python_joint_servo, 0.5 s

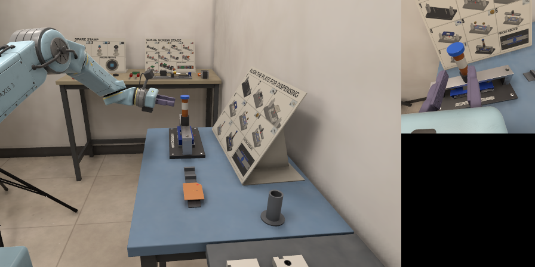R joints 14 63 -6 64 -109 83 -78, 679 -383 161, -7 -98 -18, -100 7 0, 36. Torso joints 545. Camera -252 -386 436, 92 -10 -39, -10 -99 2
arm.servo_j([0.246, 1.098, -0.109, 1.118, -1.902, 1.454, -1.368])
arm.gripper.move(0.036)
torso.move(0.545)

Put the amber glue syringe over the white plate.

arm.servo_j([0.193, 0.995, -0.105, 1.152, -1.884, 1.520, -1.466])
